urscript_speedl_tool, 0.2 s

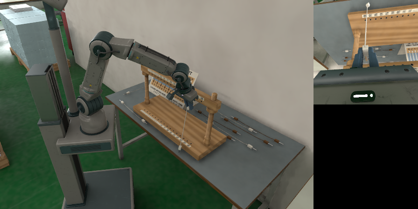R 166 645 959, 28 94 21, -62 1 78, 13. Base. Camera 977, 0 55 83, 100 0 0

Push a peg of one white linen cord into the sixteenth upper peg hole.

speedl(in_tool([-0.008, 0.004, -0.005, -0.03, 0.00, -0.05]), a=5)
rq_move(255)
set_base([0.000, 0.000, 0.00])
